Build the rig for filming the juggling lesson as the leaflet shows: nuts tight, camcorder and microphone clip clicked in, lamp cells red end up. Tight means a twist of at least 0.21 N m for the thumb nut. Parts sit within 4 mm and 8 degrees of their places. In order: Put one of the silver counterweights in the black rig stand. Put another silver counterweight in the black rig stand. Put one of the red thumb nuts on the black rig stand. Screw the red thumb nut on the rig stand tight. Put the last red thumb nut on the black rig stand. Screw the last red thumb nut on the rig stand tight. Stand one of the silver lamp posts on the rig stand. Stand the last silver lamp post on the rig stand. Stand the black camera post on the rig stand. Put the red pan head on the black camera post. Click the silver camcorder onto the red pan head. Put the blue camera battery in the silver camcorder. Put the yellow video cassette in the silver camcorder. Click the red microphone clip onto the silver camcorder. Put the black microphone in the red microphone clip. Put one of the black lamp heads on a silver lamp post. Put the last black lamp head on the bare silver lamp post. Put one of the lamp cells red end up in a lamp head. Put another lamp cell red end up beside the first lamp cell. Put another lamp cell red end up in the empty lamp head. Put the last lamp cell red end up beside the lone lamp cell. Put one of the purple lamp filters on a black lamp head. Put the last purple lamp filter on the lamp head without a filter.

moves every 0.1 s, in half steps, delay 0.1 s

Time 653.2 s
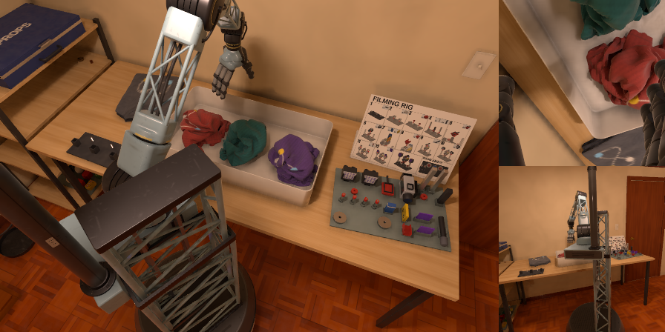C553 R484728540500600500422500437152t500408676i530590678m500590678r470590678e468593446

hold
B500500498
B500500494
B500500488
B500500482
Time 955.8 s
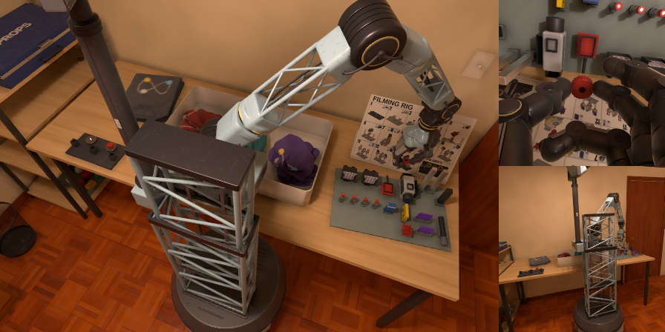C553 R645739446501600500402501520023t500476677i530531678m500522680r470475619e563594415

R326494610501532503500
R333494600501530503500
R341496592500530504500
R349498583500528504500
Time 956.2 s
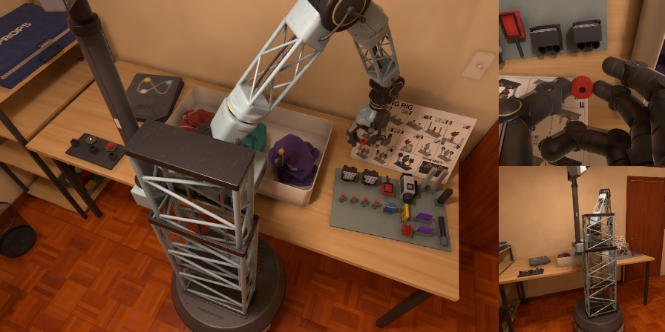C553 R609738469501600500409501542023t500476677i530531678m500522680r470475619e544581430

R354500579501526503500
R359498572499526502500
R365496569499526502500
R371496567501524503500
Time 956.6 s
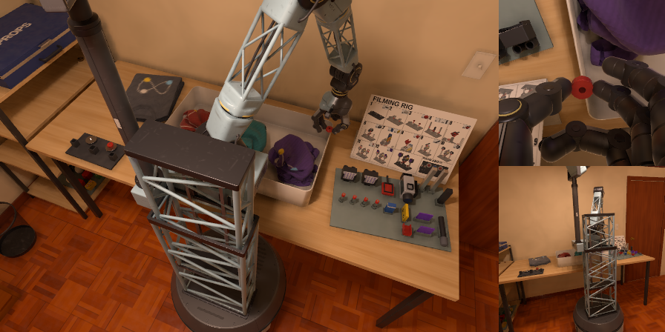C553 R579738485501600500419501559023t500476677i530531678m500522680r470475619e528575439

R377498563501522503500
R379500562501522503500
R382500561501522503500
R385502560502520501500
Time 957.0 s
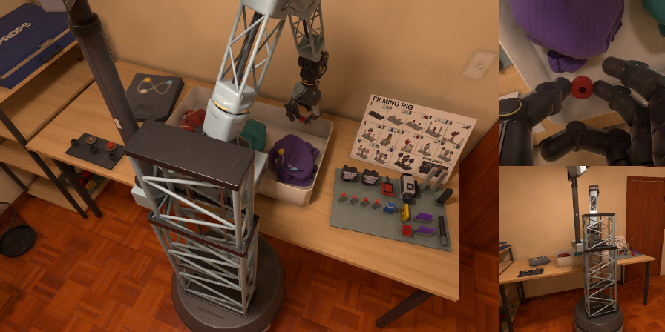C553 R553737498500600500430500572023t500476677i530531678m500522680r470475619e515572446

R385504556500520500500
R384508553499520502500
R384508553501520503500
R382504548501520503500
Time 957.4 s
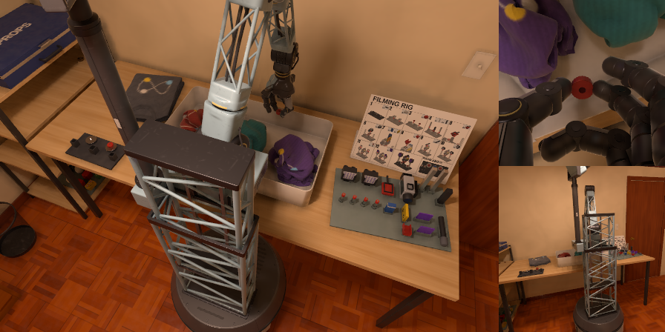C553 R529738510500600499442501581023t500476677i530531678m500522680r470475619e505571453

R377500543502520501500
R376496541502520501500
R375496538502522501500
R374496537499522502500
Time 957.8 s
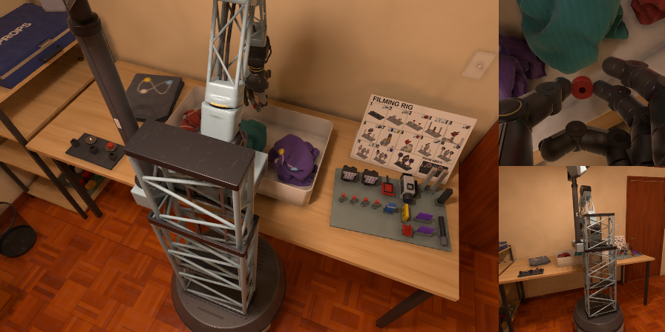C553 R504738520500600500454500589023t500477677i530531678m500522680r470475619e494571459

R370498535499520502500
R371498534501520503500
R370498526502522501500
R369500519502522501500
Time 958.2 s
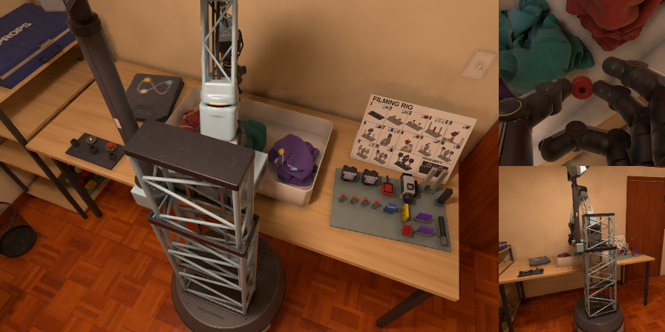C553 R478738527500600500468500595022t500477677i530531678m500522680r470475619e482572463

R364502515499522502500
R364502510499522502500
R361502507501522503500
R360504502502524501500
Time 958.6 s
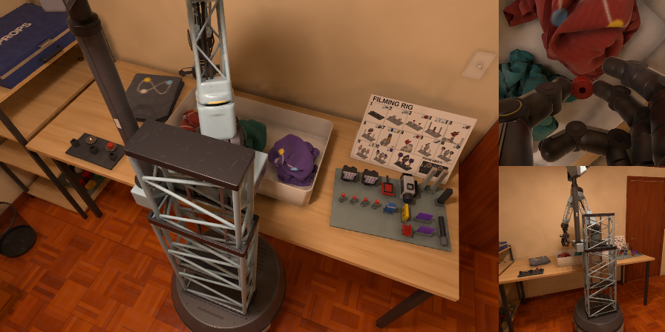C553 R451738531500600499484501599022t500477677i530531678m500522680r470475619e468575467

R358506496502524501500
R356508491501522503500
R353508483501522503500
R350504479499524502500
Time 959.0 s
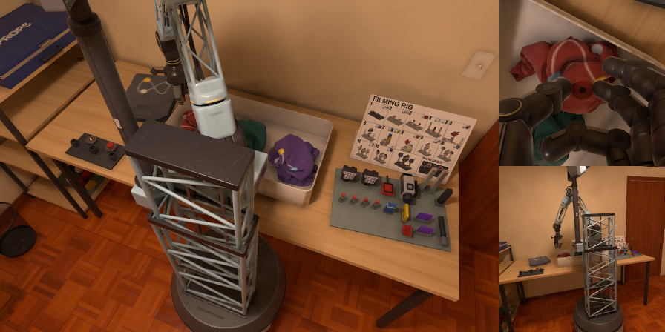C553 R421739530500600500501500600022t500477677i530531678m500522680r470475619e453578468

R347502473500524500500
R347500471502524501500
R341500466502526501500
R333498464501528503500
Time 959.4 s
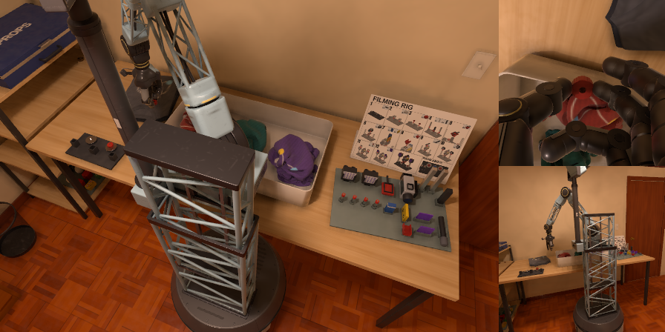C553 R390740525501600500518500598022t500477677i530531678m500522680r470475619e435583466

R320498465499526502500
R303498468499520502500
R296500467502512501500
R311506463
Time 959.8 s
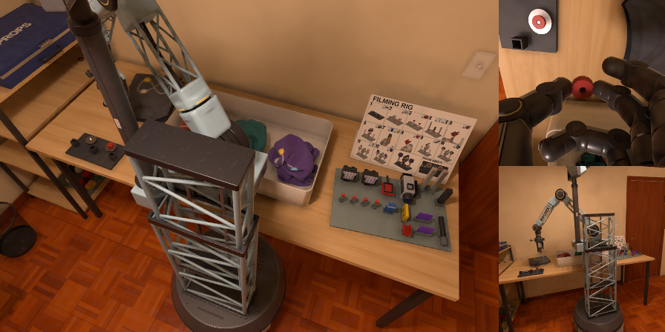C553 R353740519500600500536500593022t500477677i530531678m500522680r470475619e415591463

R343524463
R380556473
R418586485
R461600494
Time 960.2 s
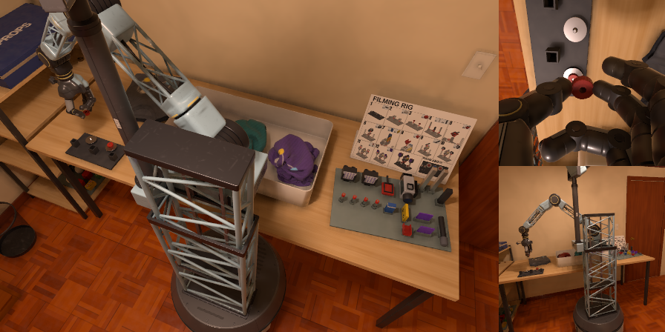C553 R319745512501600500538499593022t500477677i530531678m500522680r470475619e396606460

R492594498
R504578502
R505560504
R503542504
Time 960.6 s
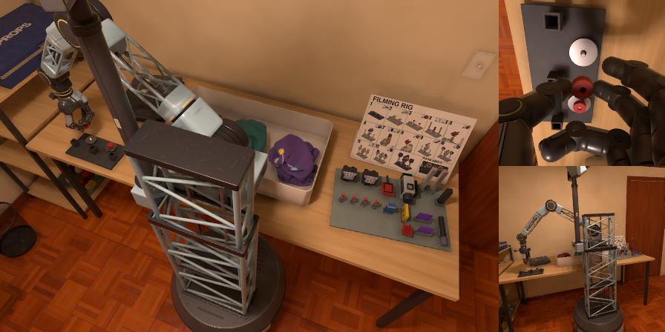C553 R314764511501600500538499593022t500477677i530531678m500522680r470475619e387619463

R504526502
R503510499
hold
hold
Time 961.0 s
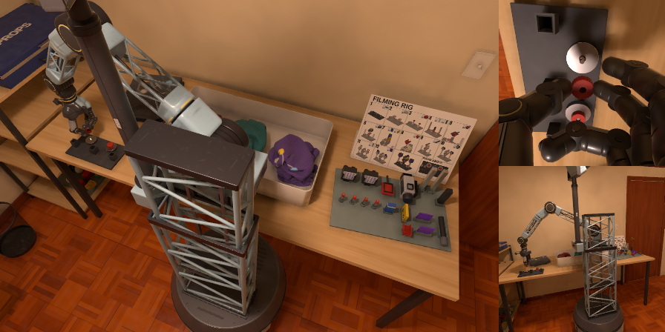C553 R314770511500600500537500593022t500477677i530531678m500522680r470475619e385622465

hold
hold
hold
R502498501
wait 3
R496508500
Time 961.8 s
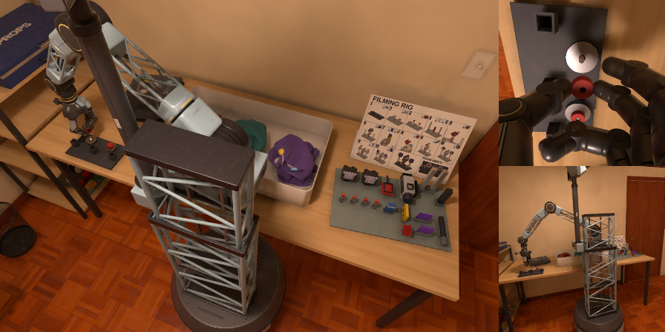C553 R314770511500600501537499593022t500477677i530531678m500522680r470475619e386622465

R490518502
R486526502
R485526504
R488524506499500502500
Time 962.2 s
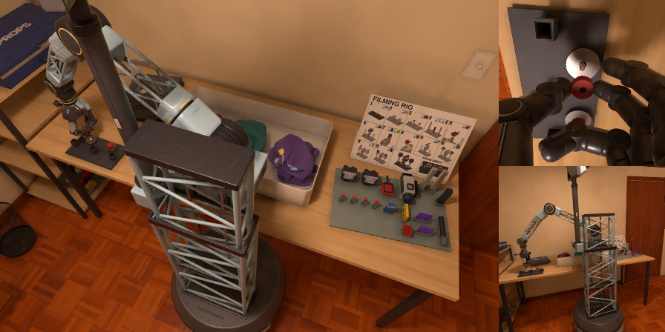C553 R312774511500600500537500593022t500477677i530531678m500522680r470475619e384625466

R493526505
R496522503
R496514498
hold
